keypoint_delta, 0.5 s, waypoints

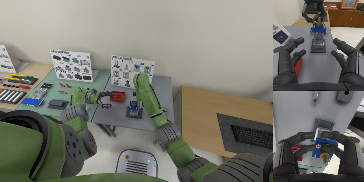R 29 676 380, 0 100 0, 12 0 -99, 13, tips 18 -15 130, 18 14 130, -18 16 131, -18 -16 130. L -192 667 386, 96 26 -14, -14 0 -99, 72, tips 18 44 147, 18 -44 147, -18 -43 147, -18 44 146. Base. Camera 826, 0 81 59, 100 0 0

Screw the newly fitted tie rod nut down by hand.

R495499509483500496520500501t500501500i500501500m500501500r500501500 L500500500500500504498500495t500500500i500500500m500500500r500500501 B500500500
